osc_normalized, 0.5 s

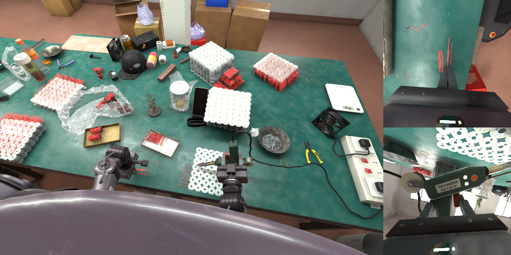R 437 -93 892, 97 4 -23, -11 95 -30, 54. L 312 335 763, 1 1 -100, -100 -1 -1, 0. Base. Head 12 58. Camera 120 14 1567, 52 11 -85, 21 -98 0

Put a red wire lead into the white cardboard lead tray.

[0.001, 0.002, 0.000, 0.000, 0.000, 0.000, 0.19, 0.102, -0.219, 0.130, 0.006, -0.006, -0.021, 1.00, 0.000, 0.000, 0.000, 0.000, 0.000]
